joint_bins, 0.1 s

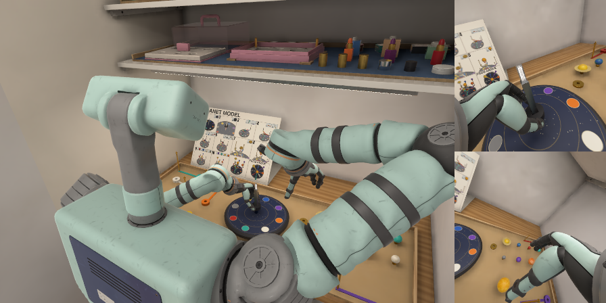R joints 126 70 -99 136 -130 97 -87, 399 -155 273, 6 12 -99, 88 -47 0, 81, tips 13 -10 103, 18 89 104, 3 89 105. L joints 36 27 -33 108 52 -85 90, 505 42 68, 2 -50 -86, -100 -5 1, 18, tips 12 -18 104, 12 -58 105, 5 -38 53. Torso joints 297. Base. Camera -220 -345 737, 72 50 -48, 54 -84 -6

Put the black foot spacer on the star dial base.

128 128 128 128 128 128 128 255 128 128 128 128 128 128 128 128 128 127 128 128 127 127 130 127 9 128 128 128 128 128 128 128 128 128 128 128 128 128
